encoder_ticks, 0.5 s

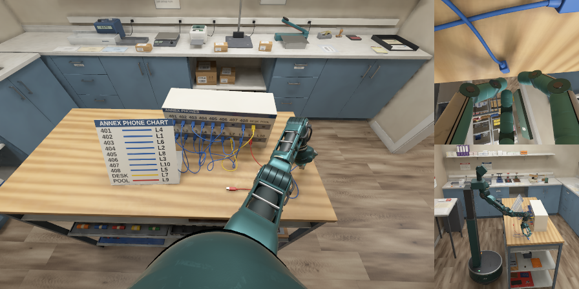R joints 32 53 46 -26 -107 -6, 553 -404 51, 26 -56 -79, 85 -25 46, 18, tips 0 -8 153, 24 14 153, -14 8 153. Torso joints 702. Base. Head 0 50. Camera 107 0 693, 64 0 -77, 0 -100 0
2408,2649,2574,1756,827,1984,18,0,-8,153,24,14,153,-14,8,153,702,0,0,2048,2047,2617

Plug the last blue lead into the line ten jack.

2415,2634,2555,1759,860,1992,18,0,-9,152,24,13,153,-14,8,153,702,0,0,2048,2047,2617
